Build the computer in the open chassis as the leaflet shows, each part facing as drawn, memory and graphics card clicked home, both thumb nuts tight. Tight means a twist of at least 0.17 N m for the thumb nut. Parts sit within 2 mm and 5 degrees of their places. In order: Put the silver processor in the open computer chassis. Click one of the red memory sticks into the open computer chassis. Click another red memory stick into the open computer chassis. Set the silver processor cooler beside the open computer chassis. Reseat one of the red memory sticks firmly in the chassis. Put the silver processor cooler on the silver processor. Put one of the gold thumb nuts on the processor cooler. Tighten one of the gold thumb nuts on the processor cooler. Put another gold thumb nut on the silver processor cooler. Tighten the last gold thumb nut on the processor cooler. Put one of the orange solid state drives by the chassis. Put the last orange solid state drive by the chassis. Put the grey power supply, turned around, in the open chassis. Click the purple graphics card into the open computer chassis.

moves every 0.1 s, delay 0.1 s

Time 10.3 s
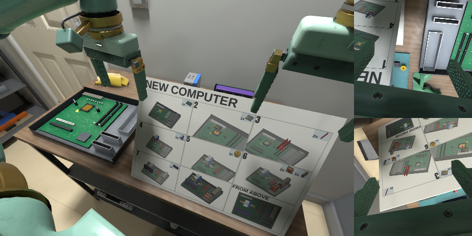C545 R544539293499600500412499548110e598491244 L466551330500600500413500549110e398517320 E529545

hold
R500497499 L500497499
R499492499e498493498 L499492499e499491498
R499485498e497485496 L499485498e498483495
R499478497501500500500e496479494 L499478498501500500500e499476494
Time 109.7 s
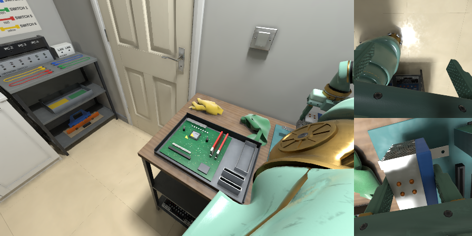C542 R640603366501600500584499446056e607512312 L376586172499600500432499573110e425505126 E457543

R494466500
R487469501
R478477500
R471487500
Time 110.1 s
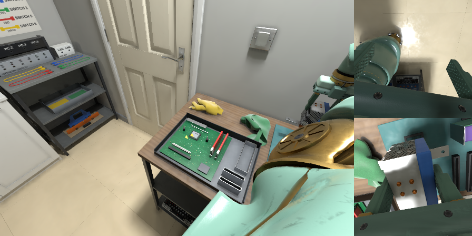C542 R636590366501600500584499446056e605503308 L376586172499600500432499573110e425505126 E457543

R467495501
R466498502
R465499502
R464499501
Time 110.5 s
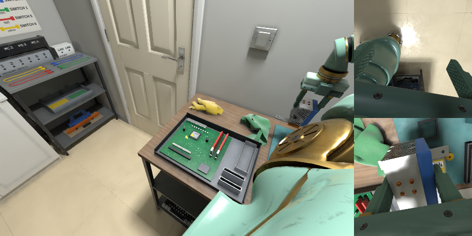C542 R622589366501600500584499446056e602496307 L376586172499600500432499573110e425505125 E457543

R464499500
R465498500
R464499500
R465499500
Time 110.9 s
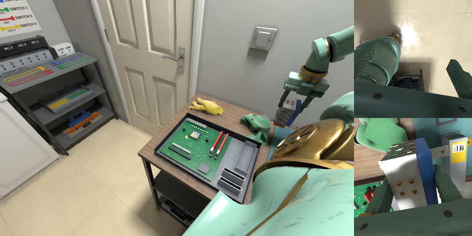C542 R608589367501600500584499446056e598492308 L376586172499600500432499573110e425505126 E457543

R465499500e493494502
R466498500
R465498501
R464498502
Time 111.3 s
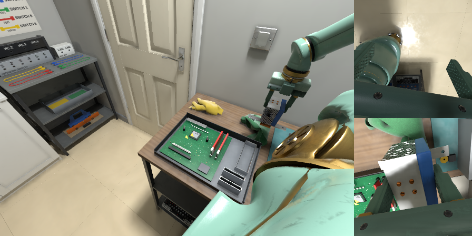C542 R591588367501600500584499446056e593488310 L376586172499600500432499573110e425505126 E457543

R464498502
R464498502
R465499502
R466500502
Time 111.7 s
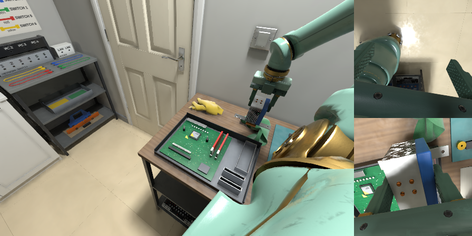C542 R578588368501600500584499446056e590486313 L376586172499600500432499573110e425505125 E457543

R466499501
R467498501
R466497501501500500500
R466498502
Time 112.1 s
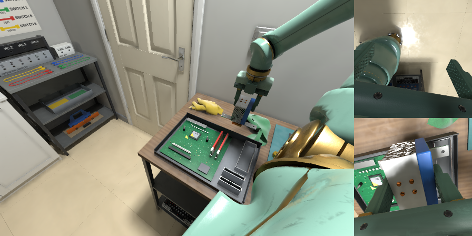C542 R564588369501600500584499446056e584485317 L376586172499600500432499573110e425505125 E457543

R466499502
R465499501
R465499500
R465499500e489505512
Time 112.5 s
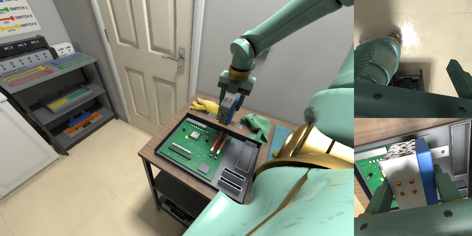C542 R549588369501600500584499446056e577484322 L376586172499600500432499573110e425505125 E457543

R465500501e492509513
R465500502
R465500501e485506513
R466501500e488509513
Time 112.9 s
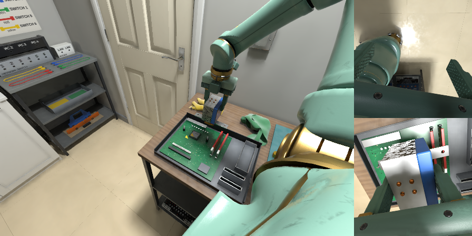C542 R534589370501600500584499446056e572487327 L376586172499600500432499573110e425505125 E457543

R469507500e486511515
R474516500
R484525500
R493529500
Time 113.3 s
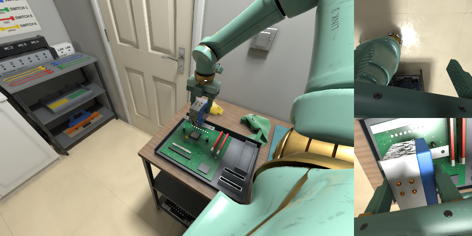C542 R522594370501600500584499446056e565491334 L376586172499600500432499573110e425505125 E457543

R499525500
R501519500
R502509500
hold
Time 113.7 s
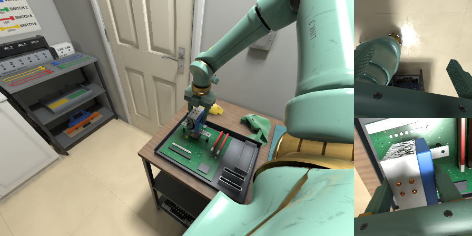C542 R521604370501600500584499446056e561496338 L377586172499600500432499573110e425505125 E457543

hold
R500499499
hold
R500501500
R501502501
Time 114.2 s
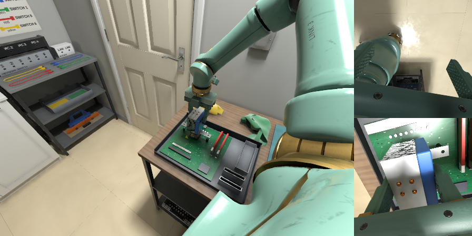C542 R521604370501600500584500446056e561496339 L377586172499600500432499573110e425505125 E457543

R501503501
R501503500
hold
R500499499
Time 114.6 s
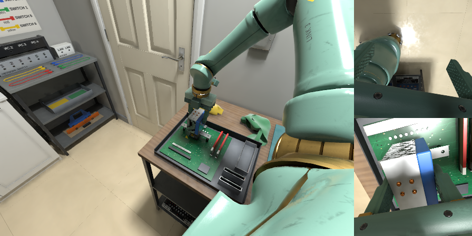C542 R522606371501600500584500446056e560497339 L377586172499600500432499573110e425505125 E457543

hold
hold
R500492500
R502485501
R508478503
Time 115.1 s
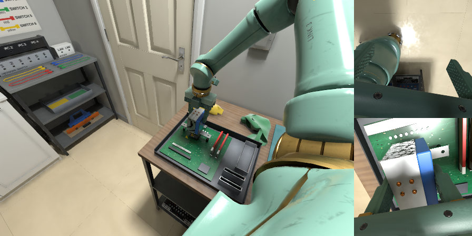C543 R522604371501600500584500446056e560497339 L377586172499600500432499573110e425505125 E457543

R515477506
R523484510
R529493514
R532498514
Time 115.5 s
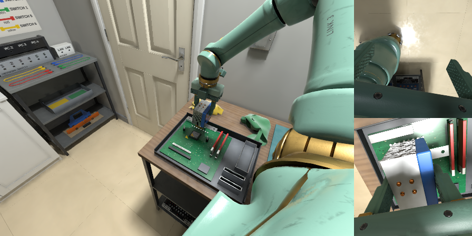C542 R529597374501600500584500446056e567494335 L377586172499600500432499573110e425505126 E457543

R532499513
R532499513
R532499513
R531499513
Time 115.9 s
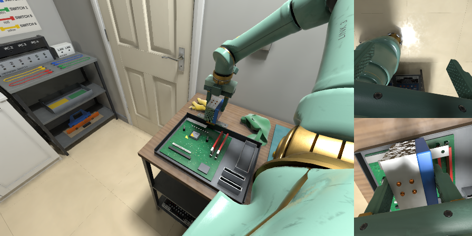C542 R542597380500600500584500446056e575496333 L376586172499600500432499573110e425505126 E457543

R530499513
R530499513
R531499513
R531499513
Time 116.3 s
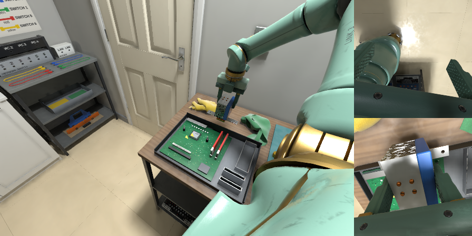C542 R555597385500600500584500446056e581499332 L376586172499600500432499573110e425505125 E457543

R531502513
R524510510
R517521506
R509528503
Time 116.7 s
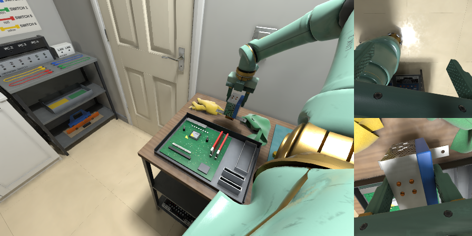C542 R566600390500600500584500446056e584504332 L376586172499600500432499573110e425505125 E457543

R504530501
R500526500
R499518500
R499509500
